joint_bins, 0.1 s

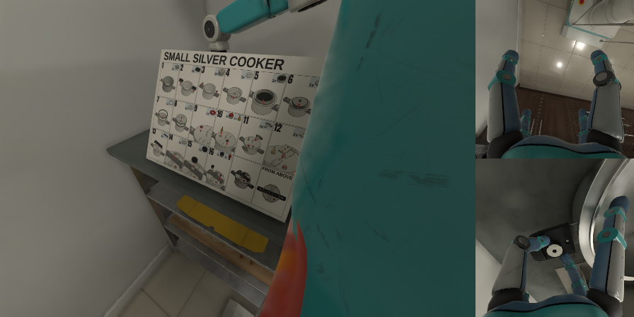R joints 59 70 -72 52 98 -73 -123, 495 -598 95, 0 -1 -100, -43 90 -1, 27, tips 0 -20 123, 92 0 112, 0 20 123, -93 0 111. L joints 63 82 -69 140 -95 80 -48, 300 297 167, 0 0 -100, -50 -87 0, 126, tips 0 73 123, 73 0 123, 0 -73 123, -73 0 123. Torso joints 509. Base. Head -60 38. Camera 119 -75 295, 39 -68 -62, -87 -50 0

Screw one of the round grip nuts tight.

128 128 128 128 128 128 128 41 128 130 128 128 128 128 128 126 128 128 128 128 128 128 128 128 128 128 128 255 128 128 128 128 128 128 128 128 128 128 128 128 128 128 128 128 128 128
